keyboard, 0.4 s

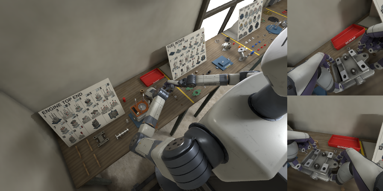R 167 917 625, -48 82 -32, -55 0 83, 25, tips 15 20 125, 15 75 125, 7 44 74, -10 40 66, -21 39 59. L 69 909 567, 7 100 5, 58 1 -81, 53, tips 14 -1 124, 15 -92 125, 6 -45 62, -10 -43 56, -22 -41 51. Base. Camera 950, 0 84 54, 100 0 0

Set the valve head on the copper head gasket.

R> a2 r1 w3 x1 L> x15
